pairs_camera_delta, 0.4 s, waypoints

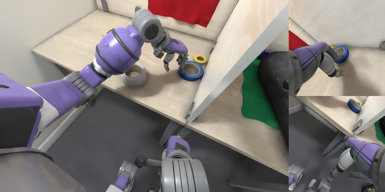R 80 211 415, -11 69 72, 46 -60 65, 96, tips 15 -12 123, 21 106 124, 4 106 125, -13 107 122. L 129 -128 505, 10 49 87, -93 35 -9, 46, tips 15 -16 124, 21 -77 126, 4 -77 125, -13 -78 122. Camera 435, 0 -53 -85

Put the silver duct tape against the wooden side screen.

R: position x=+0 y=+0 z=+0 middle middle_x=+0 middle_y=+0 middle_z=+0 ring ring_x=+0 ring_y=+0 ring_z=+0 | L: position x=-169 y=+2 z=-30 rotation rx=+0.5 ry=+6.2 rz=+4.8 grip=+1 thumb thumb_x=+0 thumb_y=+1 thumb_z=+0 middle middle_x=+0 middle_y=+0 middle_z=+0 ring ring_x=+0 ring_y=+0 ring_z=+0
